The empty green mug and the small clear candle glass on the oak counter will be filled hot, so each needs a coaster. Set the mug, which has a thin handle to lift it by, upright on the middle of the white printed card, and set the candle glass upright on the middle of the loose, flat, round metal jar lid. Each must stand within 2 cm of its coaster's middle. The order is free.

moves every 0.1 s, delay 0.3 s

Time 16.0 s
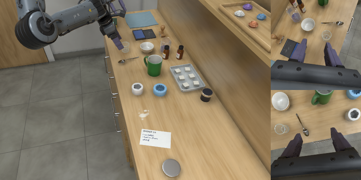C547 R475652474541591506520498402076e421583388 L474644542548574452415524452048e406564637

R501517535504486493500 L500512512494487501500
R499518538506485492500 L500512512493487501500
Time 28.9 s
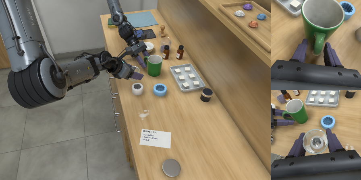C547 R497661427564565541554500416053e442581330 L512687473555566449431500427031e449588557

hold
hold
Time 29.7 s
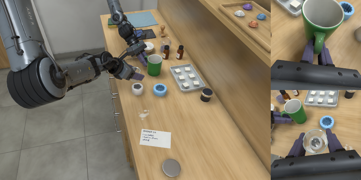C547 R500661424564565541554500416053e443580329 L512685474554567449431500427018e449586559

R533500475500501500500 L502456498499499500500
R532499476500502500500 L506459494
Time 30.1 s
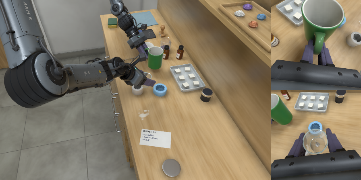C547 R514661414564565540553500415053e446574326 L512669473555567449432500427018e450579567

R517499486500501500500 L512489485
R509500492 L508496490499500499500
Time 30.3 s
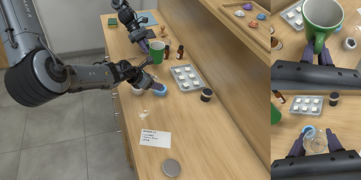C547 R519661410565565539552500414053e446573325 L513663472555567449432500426018e450578568

R503500497 L502499497
hold
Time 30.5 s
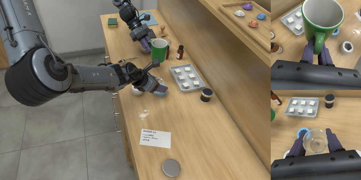C547 R524661406565565539551500414053e448571324 L516659468555567450432500426018e453577567

hold
hold
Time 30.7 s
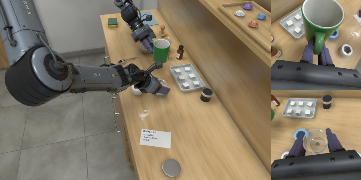C547 R525661405565565538551500414053e448571324 L517659467555566449432500426018e453578566

B502494497
B507483493
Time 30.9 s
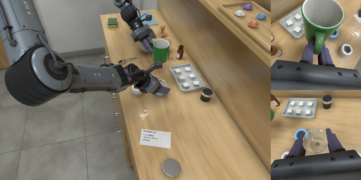C547 R525661405565565538551500414053e448571324 L517659467555566449432500426018e453578566

B512470488
B515458484
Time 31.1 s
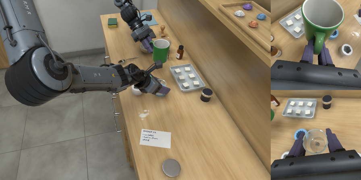C547 R525661405565565538551500414053e448571323 L517659466555566449432500427018e454578565

B518450480
B520445478
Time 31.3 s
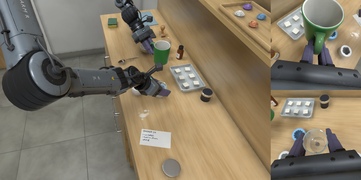C547 R526661397566565537549500413053e448571317 L520659459554566448431500428018e458578558

B521442477
B521443478
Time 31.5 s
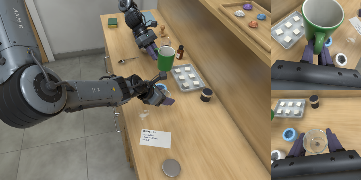C547 R528661386567565536547500412053e448571311 L523659448553566447429500429018e461578553

B519447479
B517453481
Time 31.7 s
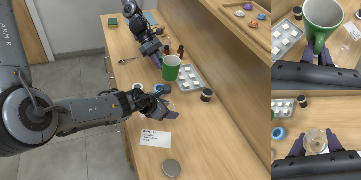C547 R531661365568565533543500410053e447571290 L528659427551566445426500433018e473578531

B514462485
B510473489
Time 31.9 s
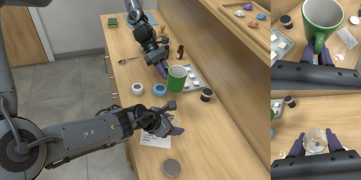C547 R532661352569565531541500409053e447571284 L531659414549566443425500434018e477578523

B505485494
hold
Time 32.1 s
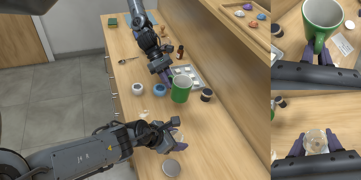C547 R533661338570565529539500408053e446571271 L534659400548566442423500436018e483578510

hold
hold
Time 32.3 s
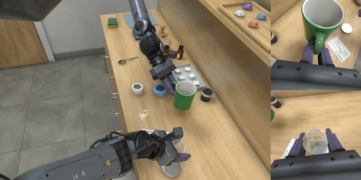C547 R533661330570565528537500407053e445571263 L535659392547566441422500438018e487578501

hold
hold
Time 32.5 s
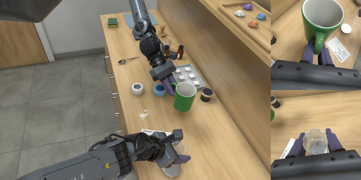C547 R533661331570565528537500407053e445571263 L535659393547566442422500438018e487578501

hold
hold
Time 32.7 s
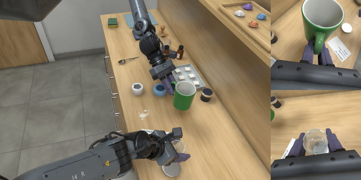C547 R533661331570565528537500407053e445571263 L535659394547566442422500438018e487578501

R499505500 L492501493
R499511501 L482504484
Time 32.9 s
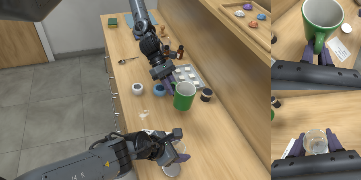C547 R533661331570565528537500407053e445571263 L535659393547566442422500438018e487578501

R498517501500501500500 L473507476
R498521500 L469508471
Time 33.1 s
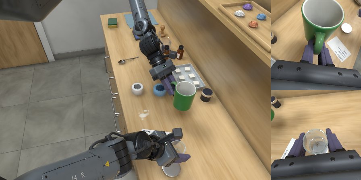C547 R533661331570565528537500407053e445571263 L535659393547566442422500438018e487578501

R499523500 L466510468
R500524500500501500500 L465514468
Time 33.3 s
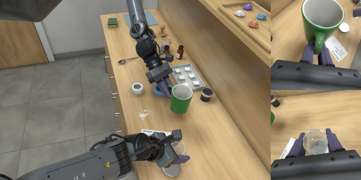C547 R533666331570565528537500407053e445574265 L528661387547566442422500438018e485582498

R500525500 L469523472
R500525500500501500500 L474533478
